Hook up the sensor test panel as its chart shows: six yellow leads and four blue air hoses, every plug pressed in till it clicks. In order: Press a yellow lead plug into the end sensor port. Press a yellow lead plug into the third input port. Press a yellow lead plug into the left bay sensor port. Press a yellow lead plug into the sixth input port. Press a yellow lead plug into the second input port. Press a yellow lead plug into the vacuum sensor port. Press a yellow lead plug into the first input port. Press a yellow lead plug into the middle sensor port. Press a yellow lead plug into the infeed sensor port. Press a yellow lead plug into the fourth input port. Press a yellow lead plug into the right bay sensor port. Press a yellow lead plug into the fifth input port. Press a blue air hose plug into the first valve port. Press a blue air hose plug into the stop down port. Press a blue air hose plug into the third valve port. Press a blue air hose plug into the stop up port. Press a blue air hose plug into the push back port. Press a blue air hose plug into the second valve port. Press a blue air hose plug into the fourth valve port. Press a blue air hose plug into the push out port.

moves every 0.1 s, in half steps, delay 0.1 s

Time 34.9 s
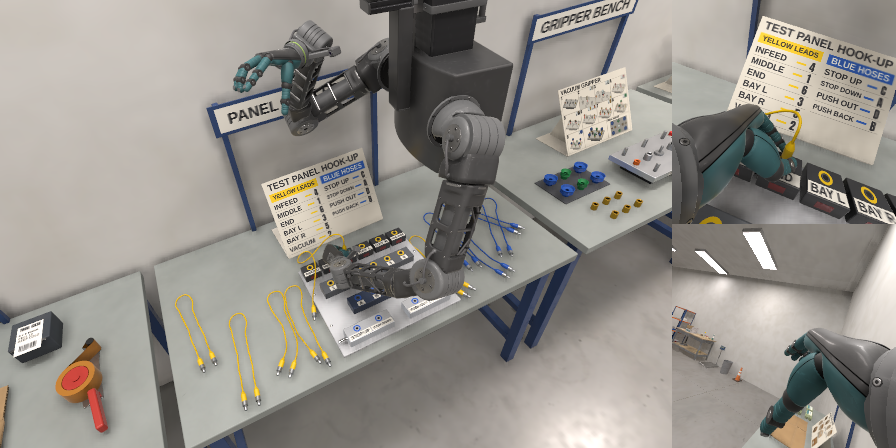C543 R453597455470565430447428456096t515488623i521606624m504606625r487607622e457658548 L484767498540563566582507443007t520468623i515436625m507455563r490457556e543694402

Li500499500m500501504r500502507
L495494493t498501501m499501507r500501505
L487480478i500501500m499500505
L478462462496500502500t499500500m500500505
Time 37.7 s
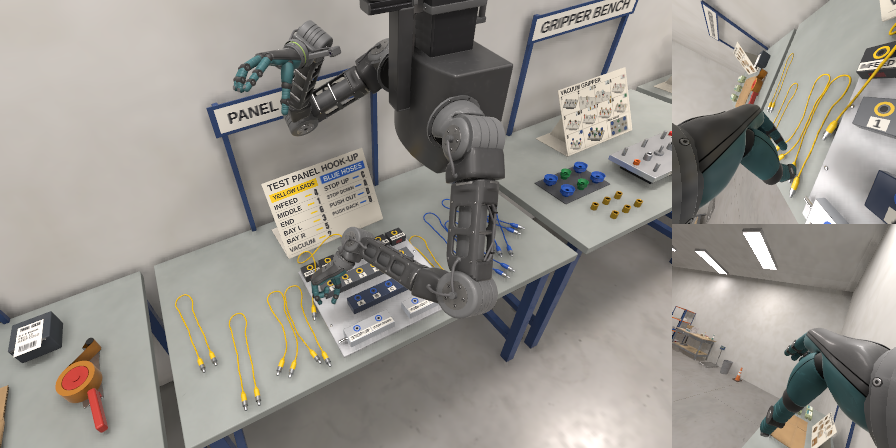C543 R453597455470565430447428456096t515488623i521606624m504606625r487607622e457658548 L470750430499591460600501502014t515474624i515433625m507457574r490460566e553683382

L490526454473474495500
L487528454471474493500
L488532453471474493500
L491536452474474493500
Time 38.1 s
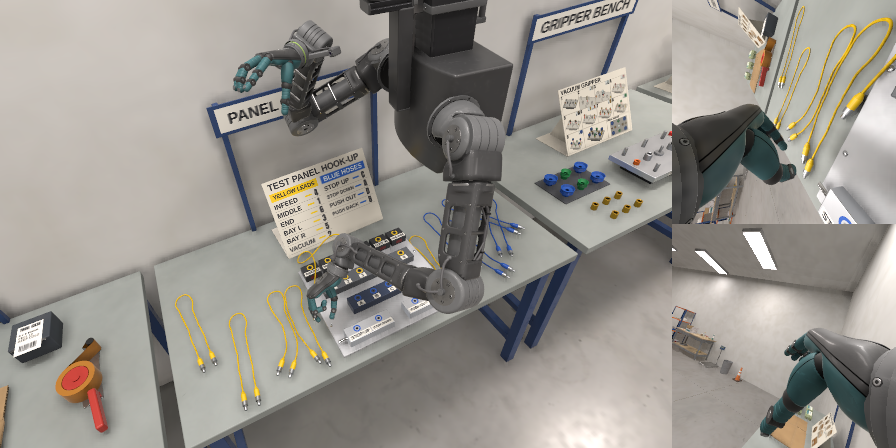C543 R453597455470565430447428456096t515488623i521606624m504606625r487607622e457658548 L469755419512581443598500520014t515474624i515433625m507457574r490460566e549687389

L492544451475474492500e462514541
L491548452477474490500
L490548457482480493500
L492542464491488495500
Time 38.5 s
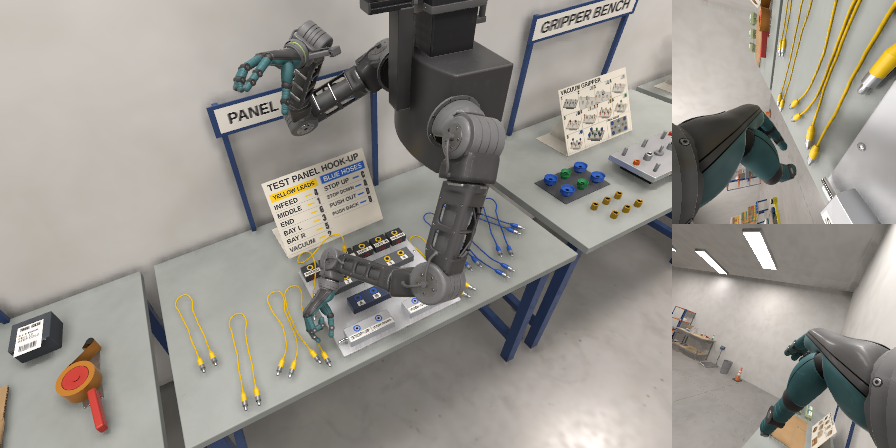C543 R453597455470565430447428456096t515488623i521606624m504606625r487607622e457658548 L467764408529568433592500539014t515474624i515433625m507457574r490460566e541691398

L497528476
L499514492498500499500
hold
hold
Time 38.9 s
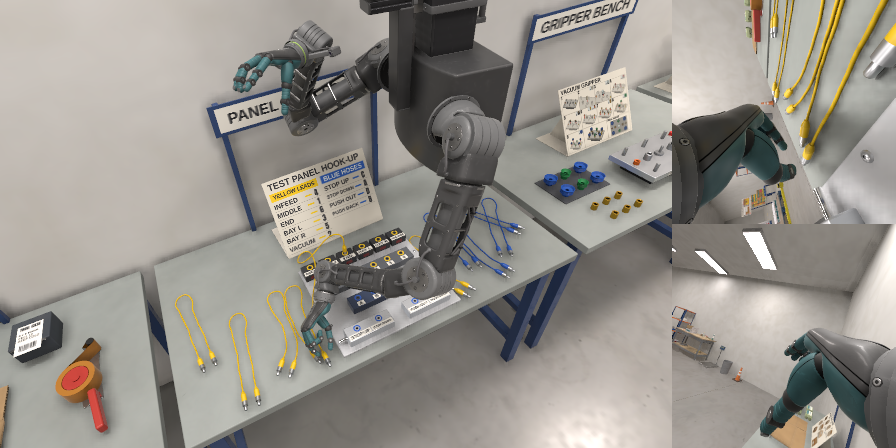C543 R453597455470565430447428456096t515488623i521606624m504606625r487607622e457658548 L467770402534564431590500544014t515474624i515433625m507457574r490460566e538692402

hold
L500500500
L502504501
L507518504
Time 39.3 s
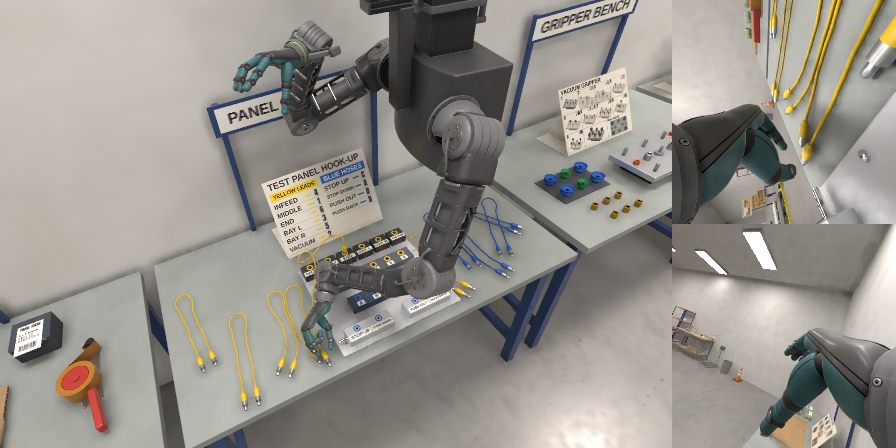C543 R453597455470565430447428456096t515488623i521606624m504606625r487607622e457658548 L467770402534564431590500544014t515474624i515433625m507457574r490460566e538692402

L512530505
L510532504
L504526501
L497518500
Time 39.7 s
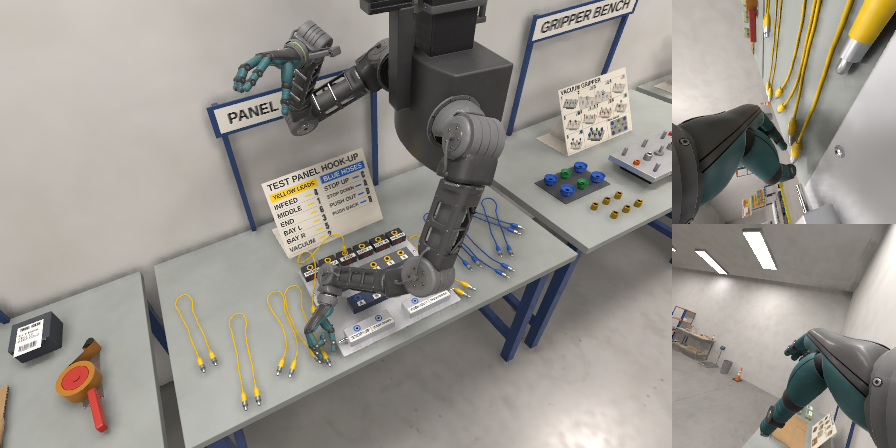C543 R453597455470565430447428456096t515488623i521606624m504606625r487607622e457658548 L468776403534564431590500544014t515474624i515433625m507457574r490460566e538694405

L496510499
L494508498
L495508496
L498506499
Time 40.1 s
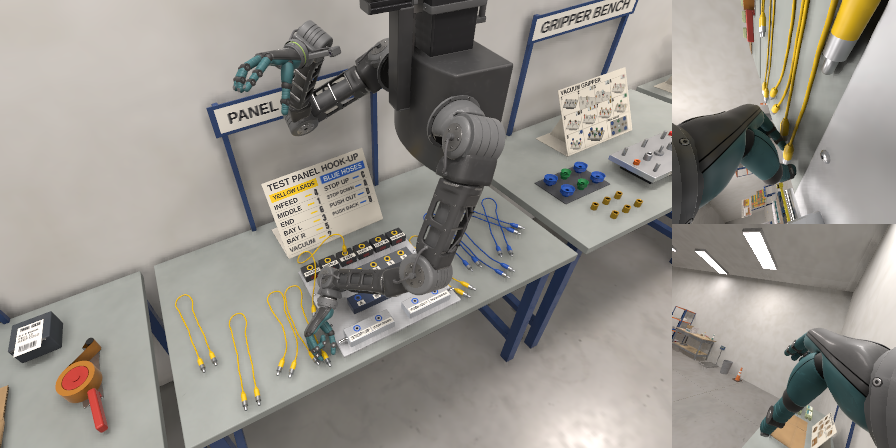C543 R453597455470565430447428456096t515488623i521606624m504606625r487607622e457658548 L468778403534564431590500544014t515474624i515433625m507457574r490460566e537694407

L500502500
hold
hold
Lt500496500i500505500
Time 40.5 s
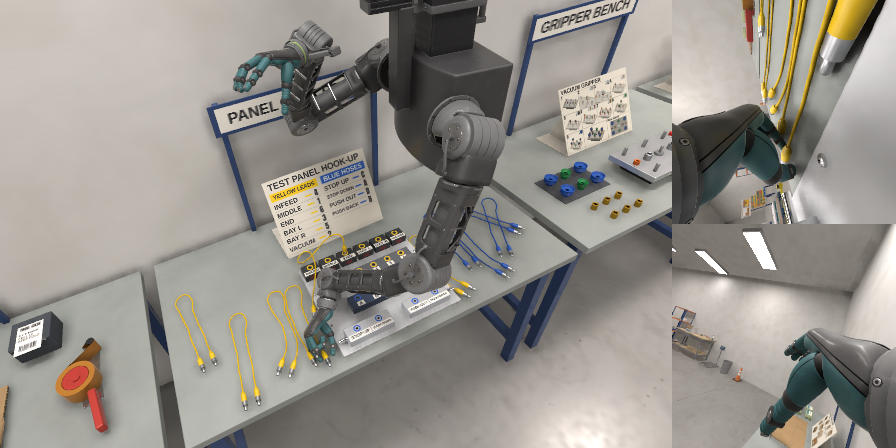C543 R453597455470565430447428456096t515488623i521606624m504606625r487607622e457658548 L467779403534564431590500544014t515474624i515433625m507457574r490460566e537694407

hold
Lt500496500i500505500
Lt500496500i501506500
Li501506500
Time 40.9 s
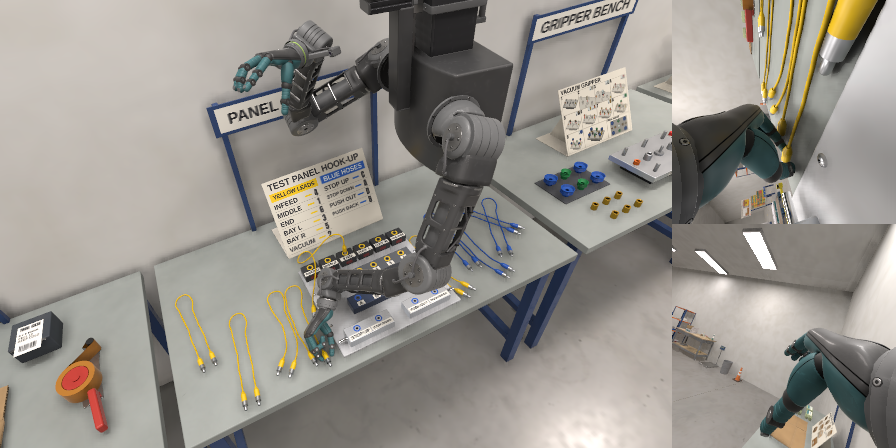C543 R453597455470565430447428456096t515488623i521606624m504606625r487607622e457658548 L467779403534564431590500544008t515470624i515437626m507457574r490460566e537694407

Lt500496500i501506500
Lt500496500i501507499
L502502501t500496499i501506498
Lt501490496i502512495m500500497r500500497
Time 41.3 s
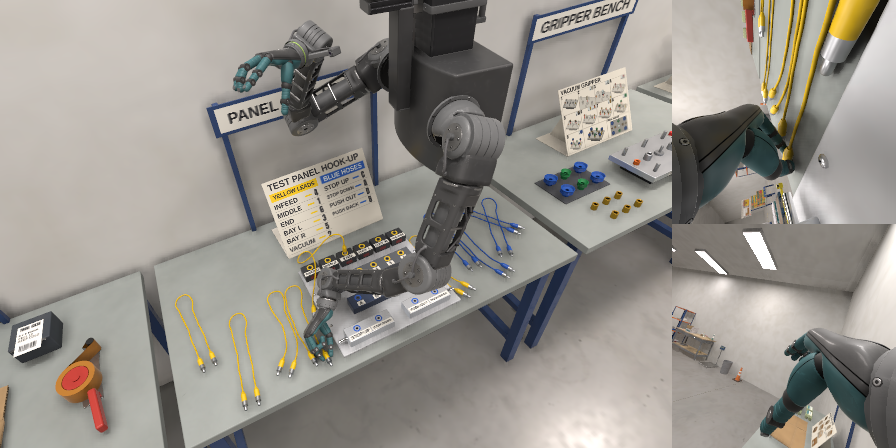C543 R453597455470565430447428456096t515488623i521606624m504606625r487607622e457658548 L467779403534564431590500544004t515467625i516441626m507457574r490460566e537694407

Lt502484494i503518493
Lt502484494m500500497r500500497
Lt502484495m500500497r500500497
Lm500500497
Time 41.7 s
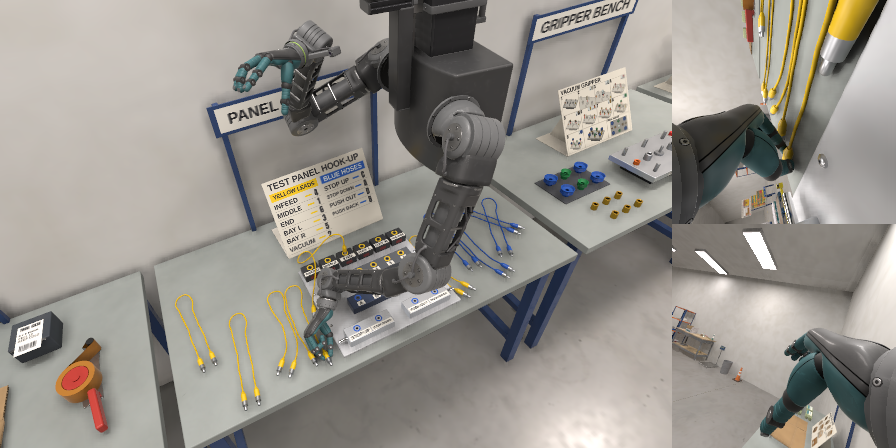C543 R453597455470565430447428456096t515488623i521606624m504606625r487607622e457658548 L467779403534564431590500544002t515466624i516442626m507456571r490460563e537694407

Lm500500497r500500497
Lm500500497r500499497
hold
L500496500t502481494i504520492m500500497r500499497
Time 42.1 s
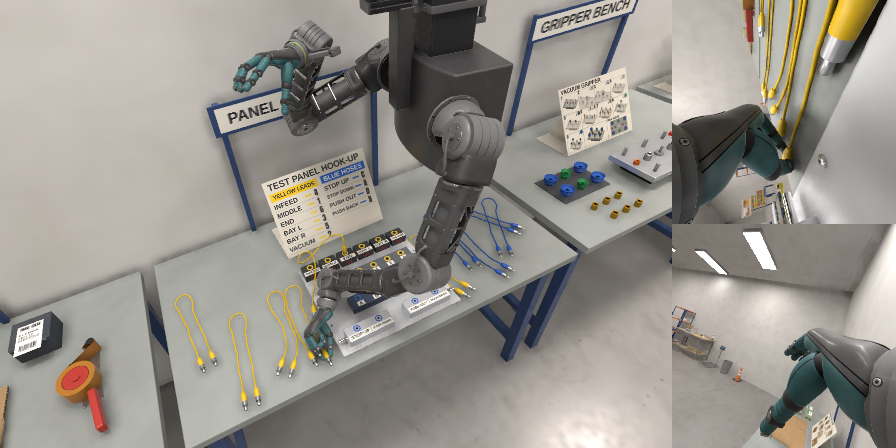C543 R453597455470565430447428456096t515488623i521606624m504606625r487607622e457658548 L467779403534564431590500544002t515466624i516442626m507456567r490459559e537694407

L502476501t502479492i504522490m500500497
L502452507503500503500t502482494i502519492m500500497r500499498
L507432522512498508500t503485495i499517493m500499498e524488454
L514422533521496510500t504487496i500514495r500499499
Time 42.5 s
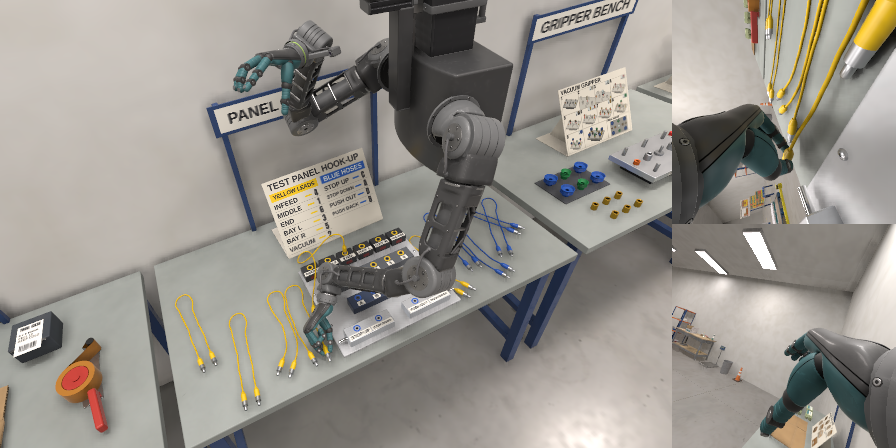C543 R453597455470565430447428456096t515488623i521606624m504606625r487607622e457658548 L468772404533566432590500544002t513466624i517443626m507456564r490458556e538693404

L520424541528496514500t504484494i502516493
L523434547531494516500t504482493i502519492
L526444546532494518500t504479492i504521491
L523452547532494518500t503478492i504521491
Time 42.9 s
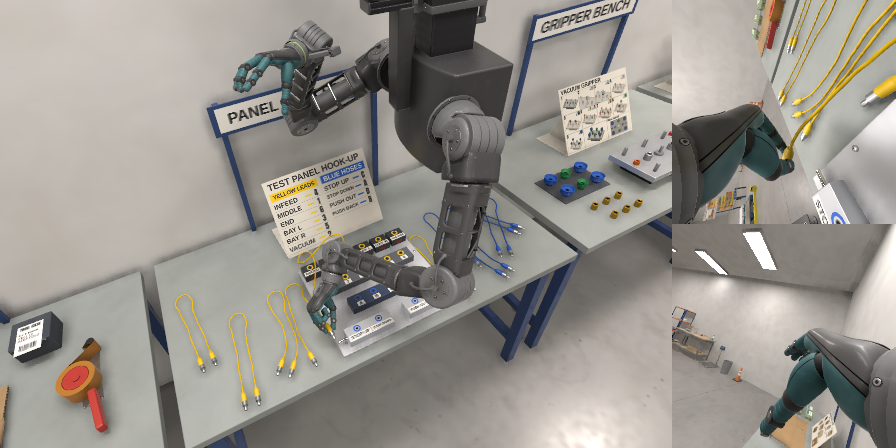C543 R453597455470565430447428456096t515488623i521606624m504606625r487607622e457658548 L472757414527582449588501547002t515466624i516443625m507455563r490457555e547691394

L524458545532494518500
L523464547532494518500e537492482
L523470547532494518500t503481493i504519492e536490483
L522474545532494518500t502487496i502513495
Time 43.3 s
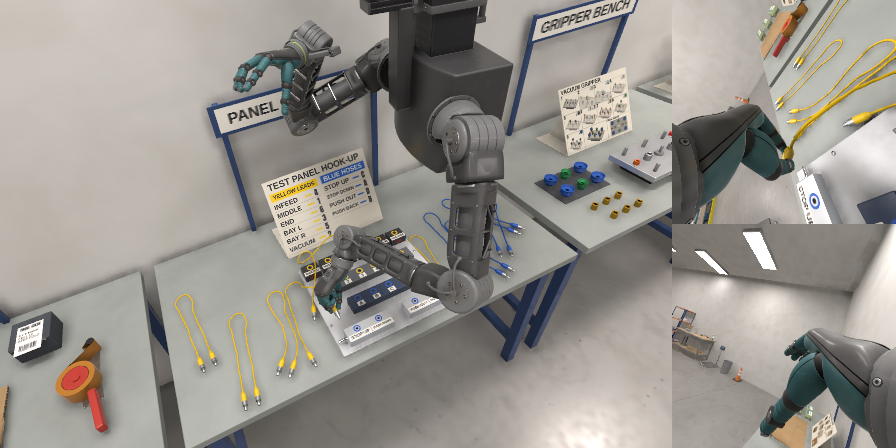C543 R453597455470565430447428456096t515488623i521606624m504606625r487607622e457658548 L477749425516595472586501551002t515466624i517443625m507455563r490457555e556689390

L523480547533494520500t502491497i499510496
L525484548533494520500
L528488551531494519500
L526492552531494519500i501510497
